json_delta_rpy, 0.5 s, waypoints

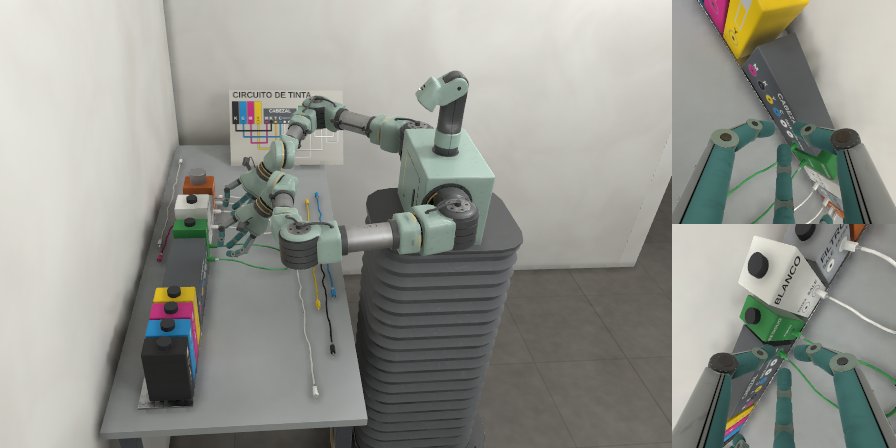R 591 -221 193, 64 -3 -77, -77 4 -64, 24, tips 0 -20 147, 18 11 146, -17 10 146. L 596 -20 193, 64 3 -77, 77 4 64, 24, tips 0 20 147, 18 -10 146, -18 -10 147. Base. Camera 475 1329 1181, -11 -82 -56, -99 10 4

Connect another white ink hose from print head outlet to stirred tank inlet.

{"right": {"position": {"x": -44.7, "y": -12.6, "z": -28.3}, "rotation": {"roll": 0.2, "pitch": 0.1, "yaw": -20.7}, "index": {"index_x": -0.4, "index_y": 0.2, "index_z": -0.4}, "middle": {"middle_x": -0.6, "middle_y": 0.3, "middle_z": 0.3}}, "left": {"position": {"x": -54.6, "y": 105.6, "z": -27.7}, "rotation": {"roll": 0.0, "pitch": 0.1, "yaw": 21.9}, "thumb": {"thumb_x": 0.0, "thumb_y": 0.0, "thumb_z": -0.4}, "index": {"index_x": -0.1, "index_y": -0.1, "index_z": -0.2}, "middle": {"middle_x": 0.1, "middle_y": 0.1, "middle_z": 0.0}}, "base": {"forward": 0.1, "left": 0.0, "turn_left": 0.0}}
